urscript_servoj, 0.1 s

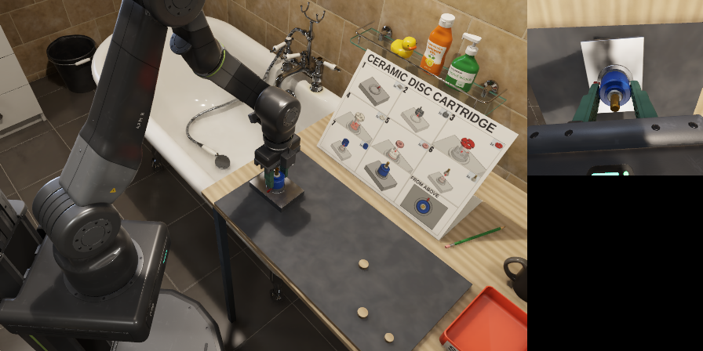R joints -46 43 98 0 39 -91, 416 280 66, 0 0 -100, 67 74 0, 40. Torso joints 491. Base. Camera 428 -449 903, -4 66 -75, 100 7 0
servoj([-0.8111, 0.7539, 1.7021, -0.0030, 0.6826, -1.5899])
rq_move(162)
set_torso([0.491])
set_base([0.000, 0.000, 0.0000])

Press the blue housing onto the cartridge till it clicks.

servoj([-0.8110, 0.7718, 1.7006, -0.0005, 0.6690, -1.5906])
rq_move(187)
set_base([0.000, 0.000, -0.0001])
